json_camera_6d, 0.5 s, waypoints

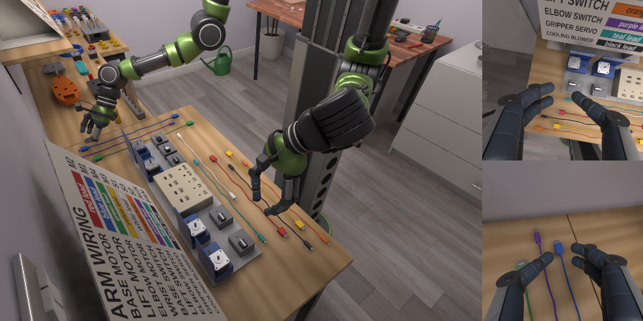R -545 -92 989, -68 56 47, -37 -82 44, 26, tips 0 -22 146, 12 21 147, -12 21 147. L 50 85 578, -29 85 45, -66 -51 55, 26, tips 0 22 145, 12 -20 146, -12 -20 146. Base. Camera 1502, 2 -72 -70
{"right": {"position": [-0.545, -0.092, 0.989], "rotation": [-0.632, -0.125, -0.765, -0.370, -0.818, 0.440], "gripper": 0.026, "thumb": [0.000, -0.022, 0.146], "index": [0.012, 0.021, 0.147], "middle": [-0.012, 0.021, 0.147]}, "left": {"position": [0.050, 0.085, 0.578], "rotation": [-0.693, 0.139, -0.707, -0.661, -0.513, 0.548], "gripper": 0.026, "thumb": [0.000, 0.022, 0.145], "index": [0.012, -0.020, 0.146], "middle": [-0.012, -0.020, 0.146]}, "base": [0.000, 0.000, 0.000]}

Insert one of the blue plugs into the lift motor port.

{"right": {"position": [-0.565, -0.052, 1.021], "rotation": [-0.583, -0.082, -0.809, -0.454, -0.792, 0.408], "gripper": 0.027, "thumb": [0.000, -0.023, 0.146], "index": [0.012, 0.021, 0.147], "middle": [-0.012, 0.021, 0.147]}, "left": {"position": [0.050, 0.086, 0.577], "rotation": [-0.693, 0.138, -0.708, -0.661, -0.513, 0.547], "gripper": 0.026, "thumb": [0.000, 0.023, 0.145], "index": [0.012, -0.021, 0.146], "middle": [-0.012, -0.021, 0.146]}, "base": [0.000, 0.000, 0.000]}
